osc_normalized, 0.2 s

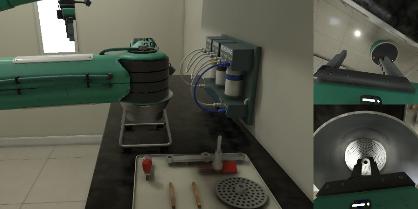R 586 16 104, 0 0 -100, -30 -95 0, 23. L 407 475 312, 0 0 -100, 0 -100 0, 110. Base. Camera 290 -846 453, 35 87 -34, 93 -37 0

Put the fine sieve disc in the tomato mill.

[0.003, 0.000, -0.018, 0.000, 0.000, 0.000, 1.00, 0.000, 0.000, 0.000, 0.000, 0.000, 0.000, -1.00, 0.000, 0.000, 0.000]
